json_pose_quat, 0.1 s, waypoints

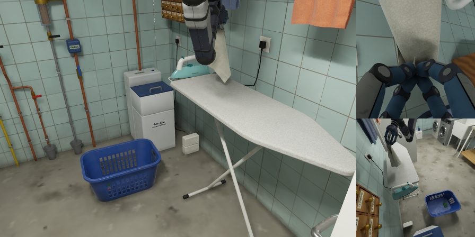R 433 276 1241, 66 41 -62, 18 72 67, 5, tips 0 -10 147, 11 0 147, 0 11 147, -9 1 146. Base. Camera -662 -754 1466, 54 70 -47, 79 -62 -2
{"arm": {"position": [0.433, 0.276, 1.241], "rotation": [0.304, 0.213, 0.875, 0.310], "gripper": 0.005, "thumb": [0.000, -0.010, 0.147], "index": [0.011, 0.000, 0.147], "middle": [0.000, 0.011, 0.147], "ring": [-0.009, 0.001, 0.146]}, "base": [0.000, 0.000, 0.000]}

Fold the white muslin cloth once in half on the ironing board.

{"arm": {"position": [0.381, 0.333, 1.240], "rotation": [0.253, 0.201, 0.879, 0.350], "gripper": 0.000, "thumb": [0.000, 0.005, 0.138], "index": [-0.010, 0.000, 0.134], "middle": [0.000, -0.009, 0.135], "ring": [0.010, 0.000, 0.135]}, "base": [0.000, -0.001, 0.000]}
